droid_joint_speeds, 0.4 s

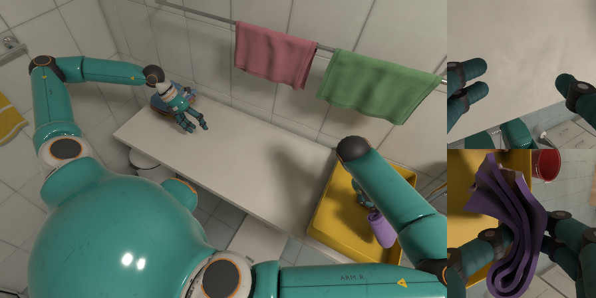R joints 101 84 -89 111 -110 101 -49, 466 -454 1016, 11 -62 -78, 6 -77 63, 7, tips 0 -11 144, 12 12 146, -12 13 145. L joints 85 87 -75 119 -68 48 -42, 439 181 976, 15 -54 -83, 5 -83 55, 59, tips 0 39 145, 12 -38 147, -12 -37 147. Torso joints 465. Base. Camera -11 -280 1667, 48 37 -79, 58 -81 -2

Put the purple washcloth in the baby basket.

[-0.03, 0.03, -0.01, -0.04, -0.02, -0.04, -0.03, 1.00, 0.000, 0.000, 0.000, 0.000, 0.000, 0.000, 0.000, 0.000, 0.000, 0.00, 0.00, 0.00, 0.00, 0.00, 0.00, 0.00, 0.52, 0.000, 0.000, 0.000, 0.000, 0.000, 0.000, 0.000, 0.000, 0.000, 0.000, 0.000, 0.000, 0.000]
